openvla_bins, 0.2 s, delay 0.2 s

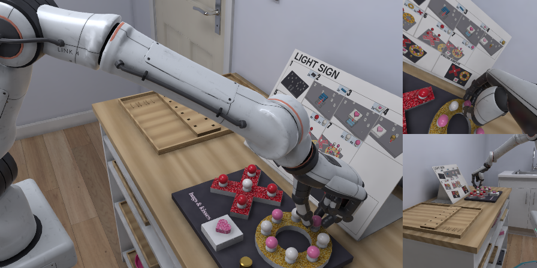R 235 171 790, 0 84 54, 95 -17 26, 12, tips 21 50 176, 34 82 177, 8 83 177, -15 61 79, -31 59 72. Base. Camera 639, 0 -84 -54

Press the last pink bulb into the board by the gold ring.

128 129 128 127 127 129 0 128 128 128 128 128 128 128 128 128 128 128 128 128 128 128 128 128 128
